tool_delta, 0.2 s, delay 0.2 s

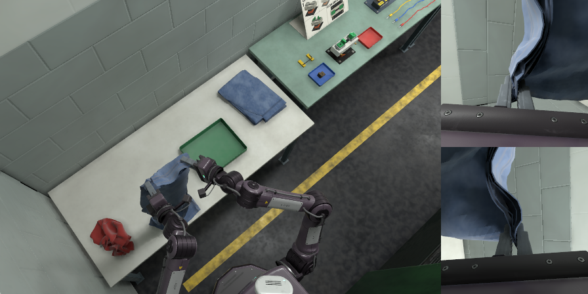R -118 1286 443, -81 33 49, -23 -94 26, 7. L -244 1287 346, -53 35 78, 22 94 -28, 8. Base. Camera 2206, 1 93 36, 100 -1 0

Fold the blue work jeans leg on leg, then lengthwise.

R509561475497499499498 L500439473503500500498
